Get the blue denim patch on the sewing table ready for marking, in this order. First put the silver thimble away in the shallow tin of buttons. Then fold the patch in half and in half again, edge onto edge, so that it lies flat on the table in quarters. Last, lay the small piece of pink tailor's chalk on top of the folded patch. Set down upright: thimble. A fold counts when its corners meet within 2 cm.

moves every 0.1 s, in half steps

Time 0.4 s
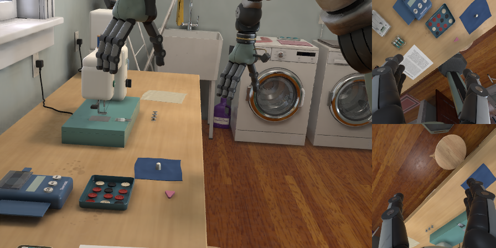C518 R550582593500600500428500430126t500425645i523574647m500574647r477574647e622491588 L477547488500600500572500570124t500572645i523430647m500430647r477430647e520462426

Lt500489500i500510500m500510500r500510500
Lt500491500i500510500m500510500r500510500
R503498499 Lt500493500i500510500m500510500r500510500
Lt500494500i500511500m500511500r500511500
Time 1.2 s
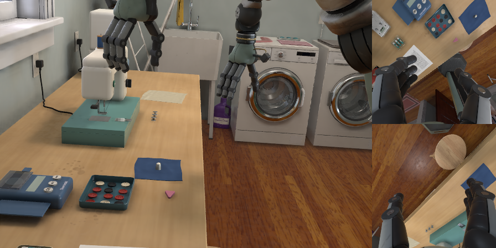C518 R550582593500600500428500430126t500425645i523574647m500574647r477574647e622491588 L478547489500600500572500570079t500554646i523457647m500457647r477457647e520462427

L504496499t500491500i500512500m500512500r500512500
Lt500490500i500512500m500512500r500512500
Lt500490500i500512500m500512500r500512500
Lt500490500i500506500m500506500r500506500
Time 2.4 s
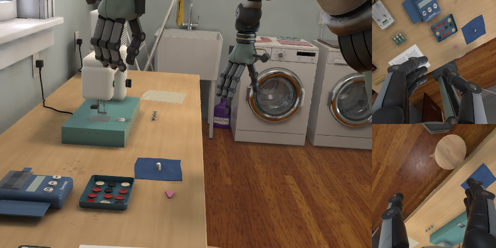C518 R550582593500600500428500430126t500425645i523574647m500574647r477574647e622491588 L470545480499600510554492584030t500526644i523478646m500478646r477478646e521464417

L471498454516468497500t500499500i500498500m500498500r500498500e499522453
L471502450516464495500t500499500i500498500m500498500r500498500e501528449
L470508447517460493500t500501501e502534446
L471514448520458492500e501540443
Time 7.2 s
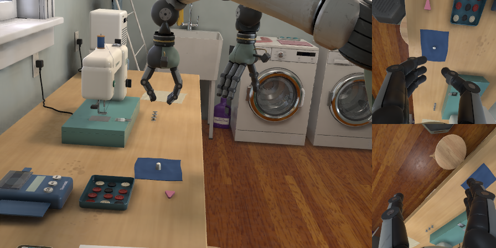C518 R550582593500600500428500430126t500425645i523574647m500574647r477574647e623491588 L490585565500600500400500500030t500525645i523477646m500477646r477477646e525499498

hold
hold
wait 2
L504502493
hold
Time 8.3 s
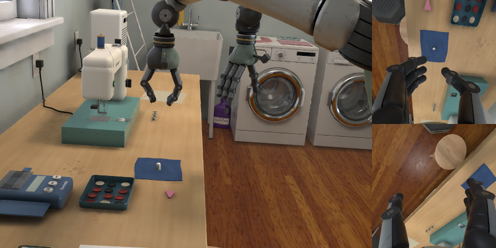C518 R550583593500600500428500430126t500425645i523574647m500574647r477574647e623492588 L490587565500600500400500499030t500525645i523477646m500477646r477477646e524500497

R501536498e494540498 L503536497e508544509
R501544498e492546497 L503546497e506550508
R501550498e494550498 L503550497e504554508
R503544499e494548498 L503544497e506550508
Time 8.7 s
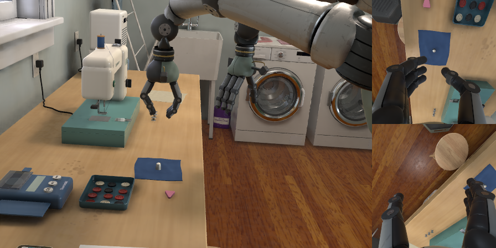C518 R550593593500600500428500430126t500425645i523574647m500574647r477574647e622502588 L491597564500600500400500499030t500525645i523477646m500477646r477477646e524509498

R503538497e494544498 L501536496e506546508
R503534497e494540498 L503532497e506544508
R503534499e494540498 L504534495e506542508
R503532499e495540496 L504534495e508542509
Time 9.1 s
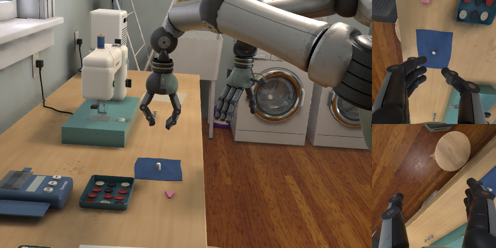C518 R550601593500600500428500430126t500425645i523574647m500574647r477574647e622510588 L491605565500600500400500499030t500525645i523477646m500477646r477477646e524518498

R503540499e495544496 L501540496e508548509
R501544498e494548498 L503542497e508550509
R501542498e494548498 L503542497e506550508
R503538499e494544498 L503538497e506548508
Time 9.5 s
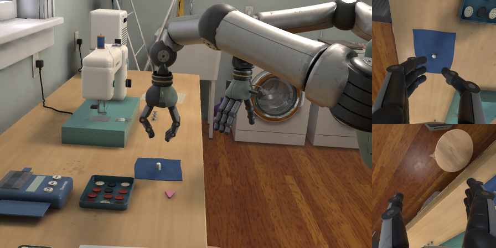C518 R550611593500600500428500430126t500425645i523574647m500574647r477574647e622519588 L491614564500600500400500499030t500525645i523477646m500477646r477477646e524527498

R503536499e494542498 L503538497e506546508
R503534499e494540498 L503534497e506542508
R501532498e495538496 L501532496e506540508
R501530498e495536496 L501530496e508540509
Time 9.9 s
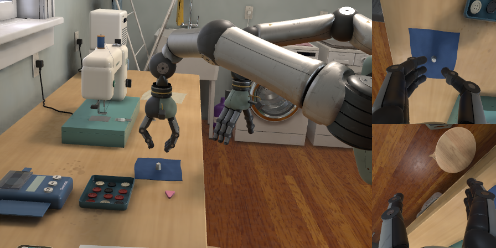C518 R550619593500600500428500430126t500425645i523574647m500574647r477574647e622527588 L490622564500600500400500499030t500525645i523477646m500477646r477477646e524535498

R503522499e498532495 L503522497e508538509
R503510499e498518495 L503510497
Re495508496
hold
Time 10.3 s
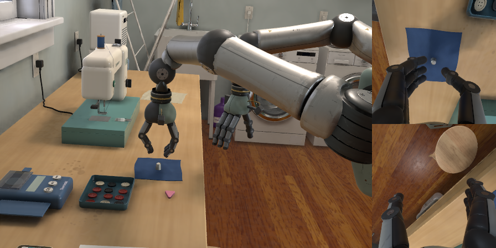C518 R550621593500600500428500430126t500425645i523574647m500574647r477574647e623531588 L490625565500600500400500499030t500525645i523477646m500477646r477477646e524539497

hold
hold
L504520499
L504538501t500499500
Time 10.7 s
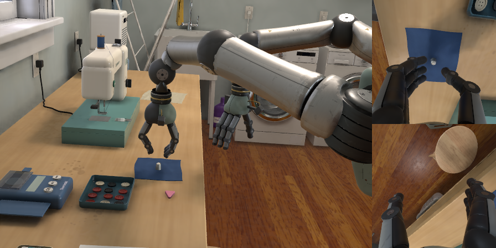C518 R550622593500600500428500430126t500425645i523574647m500574647r477574647e622531588 L490626565500600500400500499030t500525645i523477646m500477646r477477646e524540498

L502548501t500495499i500502500m500502500r500502500
L502550501t500499500i500499500m500499500r500499500
L503540499t500496499i500502500m500502500r500502500
L503528497t500500501i500501500m500501500r500501500
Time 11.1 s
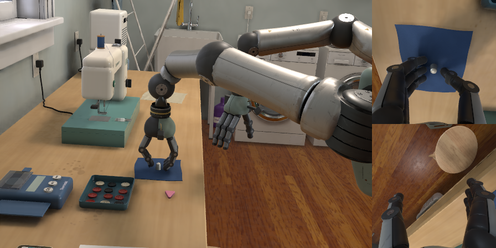C518 R550622593500600500428500430126t500425645i523574647m500574647r477574647e622531588 L491637565500600500400500499027t500522644i523477646m500477646r477477646e524547499

L503512497t500498500
Lt500495499i500503500m500503500r500503500
hold
Lt500496499
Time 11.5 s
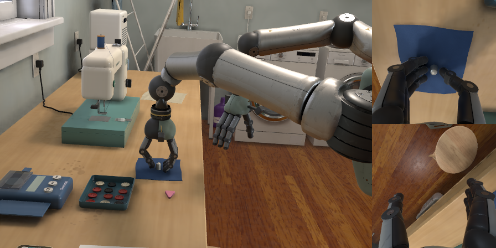C518 R550622593500600500428500430126t500425645i523574647m500574647r477574647e622531588 L491638565500600500400500499023t500520644i523479646m500479646r477479646e524547499

R501500498 Lt500499500
L499508496
hold
Lt500501501
L501506496499500502500
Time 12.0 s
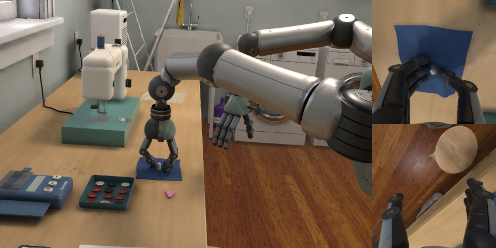C518 R550622593500600500428500430126t500425645i523574647m500574647r477574647e622531588 L491638565501600500400501499020t500518644i523480646m500480646r477481646e524547500

L502500494t500499500i500501500m500501500r500501500
L502492494t500498500i500502500m500502500
Lr500501500
L503492497r500501500
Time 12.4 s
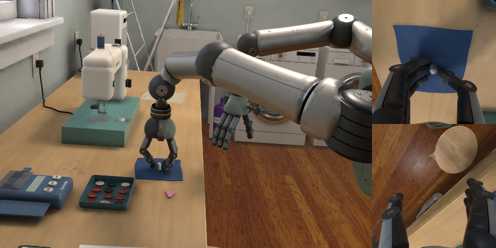C518 R550622593500600500428500430126t500425645i523574647m500574647r477574647e622531588 L491637565500600500400500499018t500517644i523482646m500482646r477481646e524546499

Lt500498500i500501500m500501500r500502500
Lt500501501i500500501r500500501
Lt500498501i500503500m500503500r500503500
Lt500497501i500504500m500504500r500505500
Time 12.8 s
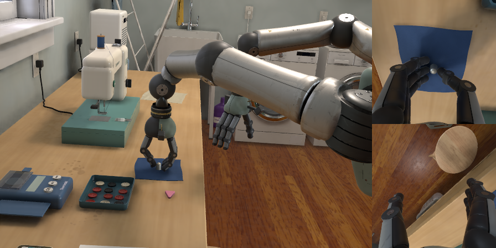C518 R550622593500600500428500430126t500425645i523574647m500574647r477574647e622531588 L491637565500600500400500499016t500516644i523482647m500483646r477482647e524546499

Li500505500r500505500
Lt500501500i500504500m500499500r500505500
Lt500501500i500504500m500499500r500505500
Li500505500r500505500
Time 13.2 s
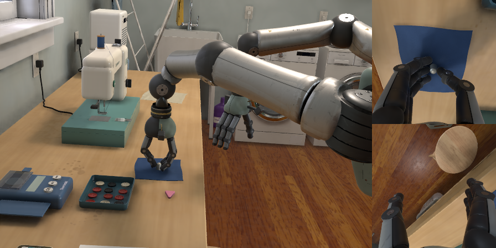C518 R550622593500600500428500430126t500425645i523574647m500574647r477574647e622531588 L491637565500600500400500499014t500515645i523488646m500484646r477489647e524546499

Lr500505500
Li500505500r500505500
Li500505500r500504500
Lt500498500i500501500m500501500r500501500
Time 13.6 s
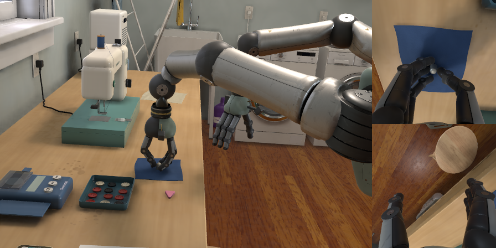C518 R550622593500600500428500430126t500425645i523574647m500574647r477574647e622531588 L491637565500600500400500499014t500515645i523493647m500484646r477494647e524546499

Lt500494498i500501499m500503499r500501499
Lr500501499
hold
Lt500497499m500504499
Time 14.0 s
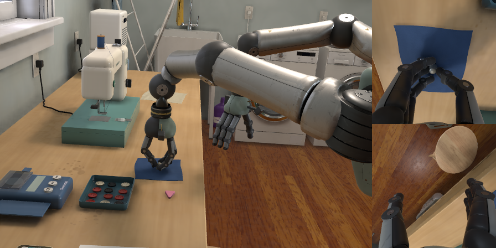C518 R550622593500600500428500430126t500425645i523574647m500574647r477574647e622531588 L491637565500600500400500499011t500513644i523494646m500483646r477496646e524546499

hold
L501496498
hold
hold
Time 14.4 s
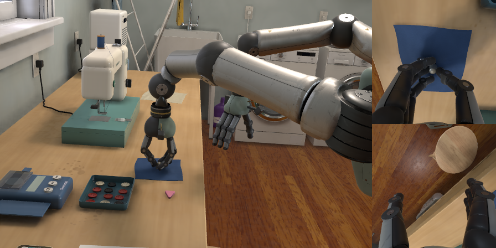C518 R550622593500600500428500430126t500425645i523574647m500574647r477574647e622531588 L491636565500600500400500499011t500513644i523494646m500484647r477496646e524546499

L503476497
L501452492
L490436473
L476440447
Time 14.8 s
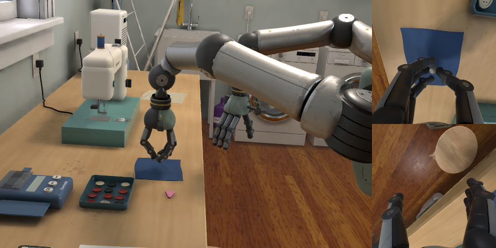C518 R550622593500600500428500430126t500425645i523574647m500574647r477574647e622531588 L490630565500600500400500499011t500513644i523494646m500484647r477496646e523541496

L458462424
L451488409
L447498403
L445498403
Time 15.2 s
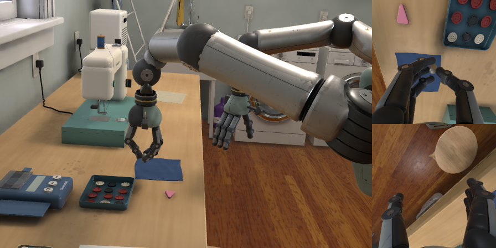C518 R550622593500600500428500430126t500425645i523574647m500574647r477574647e622531588 L479623545500600500400500499011t500513644i523494646m500484647r477496646e512535479

L447498403
L448500404
L446498405e479498438
L447498408e485496446
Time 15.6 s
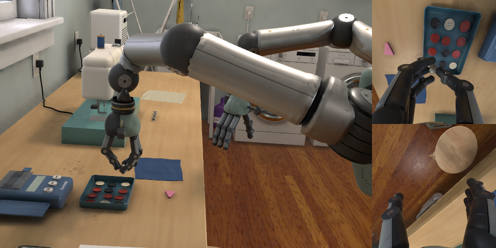C518 R550622593500600500428500430126t500425645i523574647m500574647r477574647e622531588 L466623524500600500400500499011t500513644i523494646m500484647r477496646e505534462

L452504413e487502451
L458512424500500500500e488510460
L474522453e492516480
L489528477e495518496
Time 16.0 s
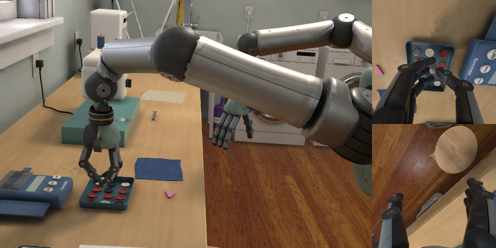C518 R550622593500600500428500430126t500425645i523574647m500574647r477574647e622531588 L457625509500600500400500499011t500513644i523494646m500484647r477496646e502535452

L500518494
hold
hold
hold
hold
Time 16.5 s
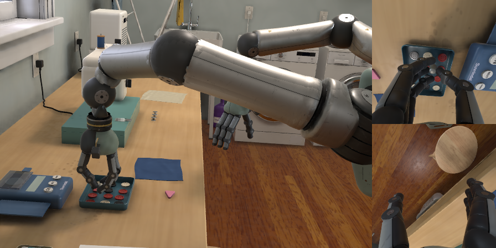C518 R550622593500600500428500430126t500425645i523574647m500574647r477574647e622531588 L456629508500600500400500499011t500513644i523494646m500484647r477496646e502536451

hold
L503498503
L503496503
hold
hold
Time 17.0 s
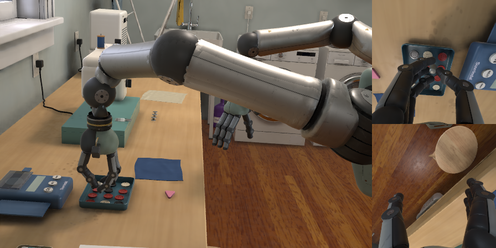C518 R550622593500600500428500430126t500425645i523574647m500574647r477574647e622531588 L456629508500600500400500499011t500513644i523494646m500484647r477496646e502536452

hold
L499510502
L497522503
L497524503
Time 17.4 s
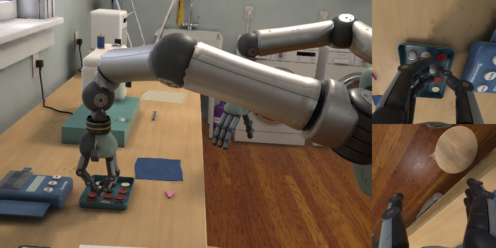C518 R550622593500600500428500430126t500425645i523574647m500574647r477574647e622531588 L455632509500600500400500499011t500513644i523494646m500484647r477496646e502538453

L499520502
L502514501502500501500
L503510499
Lt500498500m500505498
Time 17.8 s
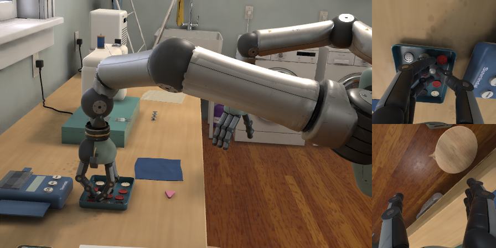C518 R550622593500600500428500430126t500425645i523574647m500574647r477574647e622531588 L455635509500600501400500499011t500513644i523494646m500484647r477496646e501540453

L503500499
hold
hold
Lt500499499m500502499
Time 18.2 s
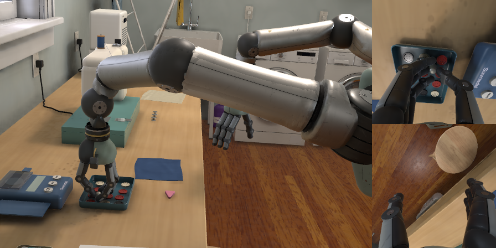C518 R550622593500600500428500430126t500425645i523574647m500574647r477574647e622531588 L455635509500600501400500499011t500513645i523494646m500484646r477496646e501540453

L503500499t500500499m500500501
Lt500501500i500499500m500499500r500499500
hold
L504498501t500502500i500498500m500499499r500498500
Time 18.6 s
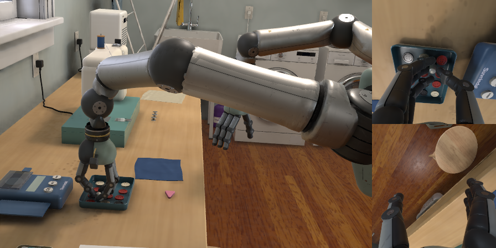C518 R550622593500600500428500430126t500425645i523574647m500574647r477574647e622531588 L455636509500600501400500499013t500513644i523494646m500482647r477495646e501540453

L504496501i500498500r500498500
L503494499t500507500i500494500m500495500r500494500
L503494499t500508500i500490500r500490500
Lt500505501i500491501r500490501
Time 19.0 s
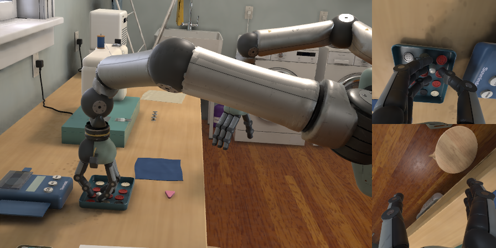C518 R550622593500600500428500430126t500425645i523574647m500574647r477574647e622531588 L455635509500600501400500499022t500518645i523488646m500479646r477490646e501540453

Lt500502500m500499500
Lm500501500
Lm500502500r500498500
L503492499t500502500i500496500m500500501r500496500
L504476499m500501500
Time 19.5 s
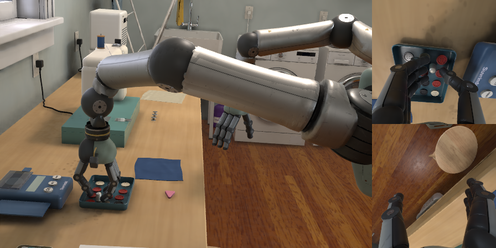C518 R550622593500600500428500430126t500425645i523574647m500574647r477574647e622531588 L455635509500600501400500499024t500520645i523483646m500479646r477483647e501540453

L507460504
L515450524498500499500i500499500
L524450546
L533468569
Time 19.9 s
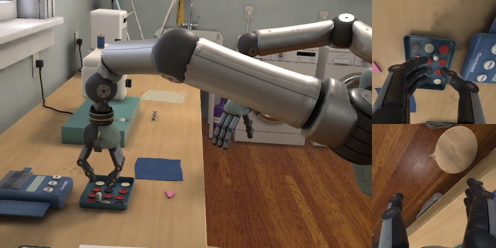C518 R550622593500600500428500430126t500425645i523574647m500574647r477574647e622531588 L457625514500600500400500499025t500522645i523479646m500479647r477480647e503535457

L541488584
L543498589
L545498592
L544498587
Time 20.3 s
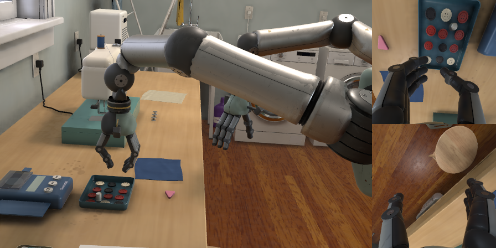C518 R550622593500600500428500430126t500425645i523574647m500574647r477574647e622531588 L465624531500600500400500499025t500522645i523479646m500479647r477480647e509536473

L545498590
L545498590e558518601
L543500589e570528604
L540512581
